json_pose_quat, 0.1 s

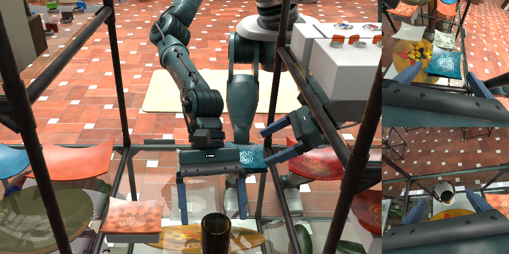R 671 -261 69, 67 9 -73, 13 -99 0, 96. L 436 -122 57, -6 -82 -57, -100 7 0, 110. Camera 1114 -290 538, -85 -2 -53, -2 100 -1
{"right": {"position": [0.671, -0.261, 0.069], "rotation": [0.024, -0.929, -0.058, -0.364], "gripper": 0.096}, "left": {"position": [0.436, -0.122, 0.057], "rotation": [0.337, 0.606, -0.648, 0.315], "gripper": 0.110}}

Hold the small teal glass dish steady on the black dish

{"right": {"position": [0.685, -0.259, 0.053], "gripper": 0.089}, "left": {"position": [0.435, -0.136, 0.044], "rotation": [0.338, 0.603, -0.651, 0.314]}}
